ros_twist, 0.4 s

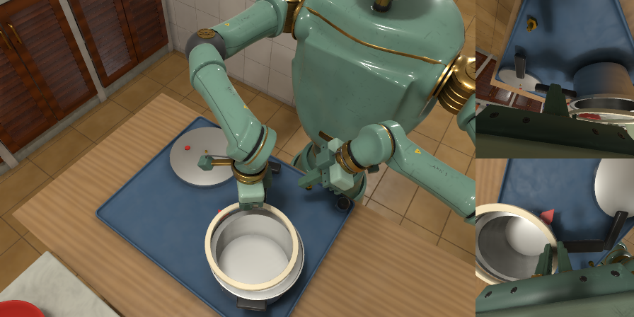R 536 -8 166, 0 -1 -100, -71 -70 1, 11. L 399 57 146, 33 -50 -80, 83 56 0, 0. Base. Camera 847 217 846, -46 -37 -80, -64 77 0

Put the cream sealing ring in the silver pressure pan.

right_twist: {linear: {x: -0.003, y: 0.019, z: -0.005}, angular: {x: 0.00, y: 0.00, z: 0.00}}
right_gripper: {position: 0.000}
left_twist: {linear: {x: 0.000, y: 0.000, z: 0.000}, angular: {x: 0.00, y: 0.00, z: 0.00}}
left_gripper: {position: 0.000}
cmd_vel: {linear: {x: 0.000, y: 0.000}, angular: {z: 0.000}}
